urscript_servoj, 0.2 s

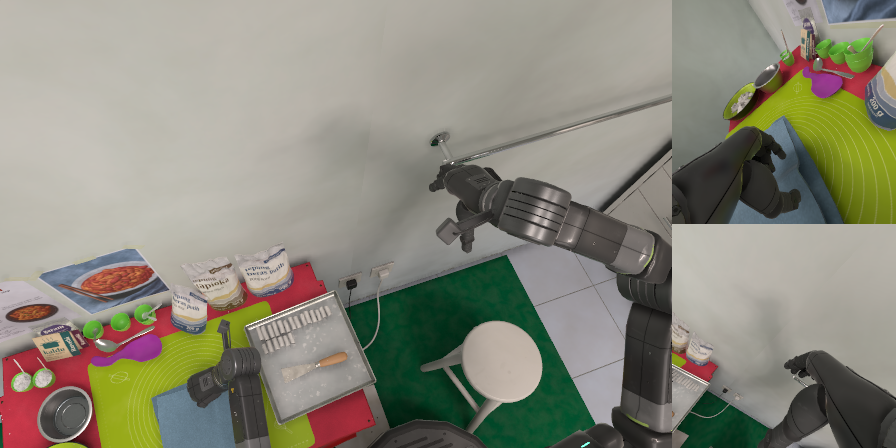R joints 136 14 -77 69 -93 103 -125, 503 -35 657, 0 0 -100, 100 0 0, 96, tips 15 -12 123, 21 106 124, 4 106 125, -13 107 122, -28 104 102. L joints 32 36 -19 76 2 -96 93, 492 492 45, 0 0 -100, -1 -100 0, 30, tips 15 -17 124, 15 -79 126, 6 -43 74, -10 -40 66, -21 -39 59. Torso joints 217. Camera 212 286 1410, 40 -16 -90, -33 -94 2
servoj([2.3678, 0.2394, -1.3412, 1.2045, -1.6239, 1.8061, -2.1795]) # right
rq_move(0) # right
set_thumb([0.015, -0.012, 0.123]) # right
set_index([0.021, 0.106, 0.124]) # right
set_middle([0.004, 0.106, 0.125]) # right
set_ring([-0.013, 0.107, 0.122]) # right
set_little([-0.028, 0.104, 0.102]) # right
servoj([0.5505, 0.6201, -0.3260, 1.3299, 0.0390, -1.6768, 1.6281]) # left
rq_move(176) # left
set_thumb([0.015, -0.017, 0.124]) # left
set_index([0.015, -0.079, 0.126]) # left
set_middle([0.006, -0.043, 0.074]) # left
set_ring([-0.010, -0.040, 0.066]) # left
set_little([-0.021, -0.039, 0.059]) # left
set_torso([0.217])

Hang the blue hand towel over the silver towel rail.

servoj([0.5445, 0.6080, -0.3294, 1.3000, 0.0299, -1.6428, 1.6398]) # left
rq_move(167) # left
set_thumb([0.015, -0.013, 0.124]) # left
set_index([0.015, -0.080, 0.126]) # left
